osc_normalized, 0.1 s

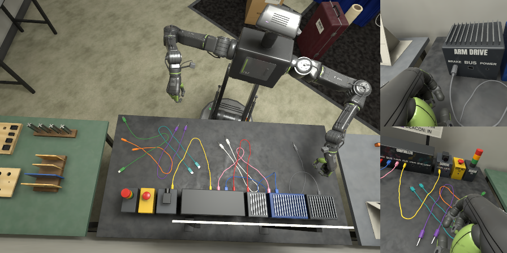R 360 -347 231, 4 38 -93, 100 -7 1, 4, tips 17 33 106, 18 61 108, 6 44 74, -10 40 66, -21 39 59. L 485 483 94, 29 -25 -92, -65 -76 1, 5, tips 18 -32 106, 18 -62 108, 7 -44 74, -10 -41 66, -21 -39 59. Base. Camera 949 -183 1258, -40 -7 -92, -29 96 6

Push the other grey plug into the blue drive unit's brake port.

[0.000, 0.000, 0.000, 0.000, 0.000, 0.000, 0.92, 0.000, 0.000, 0.000, 0.000, 0.000, 0.000, 0.000, 0.000, 0.000, 0.000, 0.000, 0.000, 0.000, 0.000, 0.000, -0.047, -0.025, 0.000, -0.001, -0.004, -0.187, 0.89, 0.000, 0.000, 0.000, 0.000, 0.000, 0.000, 0.000, 0.000, 0.000, 0.000, 0.000, 0.000, 0.000, 0.000, 0.000, 0.000, 0.000, 0.000]
